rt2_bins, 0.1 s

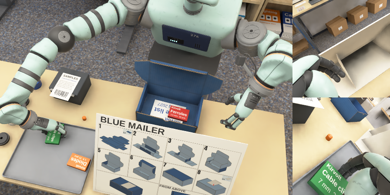R 636 -345 797, 0 0 -100, -26 97 0, 47, tips 13 8 105, 18 68 106, 4 68 105. L 487 200 1034, -18 -39 -90, -97 -8 23, 47, tips 13 -9 104, 17 -69 106, 3 -69 105. Base. Camera 938 103 1717, -52 -17 -84, -33 94 2

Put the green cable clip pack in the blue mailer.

0 128 128 128 128 128 128 161 128 129 128 128 125 128 128 126 128 128 128 128 128 128 128 106 128 128 128 128 128 128 128 128 128 128 128 128
